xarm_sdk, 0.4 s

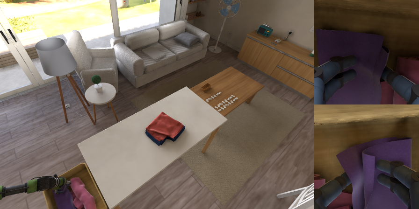R 472 -133 718, -13 0 -99, -99 1 13, 29, tips 0 -24 145, 12 22 146, -12 22 146. L 474 134 720, -8 0 -100, 100 0 -8, 29, tips 0 24 145, 12 -22 147, -12 -22 146. Base. Camera 752 -548 2140, 44 50 -75, 79 -62 5
right.set_servo_cartesian([471.5, -132.9, 718.2, 172.4, -0.2, -90.5])
right.set_gripper_position(195)
right.move_thumb(0.0, -23.6, 145.4)
right.move_index(11.5, 22.4, 146.3)
right.move_middle(-11.5, 22.5, 146.5)
left.set_servo_cartesian([473.9, 134.2, 719.9, -175.4, 0.1, 89.9])
left.set_gripper_position(192)
left.move_thumb(0.0, 23.7, 145.4)
left.move_index(11.5, -22.0, 146.5)
left.move_middle(-11.5, -21.8, 146.4)
base.move(0.0, 0.0, 0.0)

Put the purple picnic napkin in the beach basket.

right.set_servo_cartesian([483.7, -131.8, 722.5, 185.9, 0.2, -90.0])
right.set_gripper_position(192)
right.move_thumb(0.0, -22.9, 145.3)
right.move_index(11.5, 22.8, 146.0)
right.move_middle(-11.5, 22.9, 146.2)
left.set_servo_cartesian([480.0, 134.2, 725.0, -186.1, -0.1, 90.0])
left.set_gripper_position(191)
left.move_thumb(0.0, 24.3, 145.8)
left.move_index(11.5, -22.5, 147.0)
left.move_middle(-11.5, -21.9, 146.3)
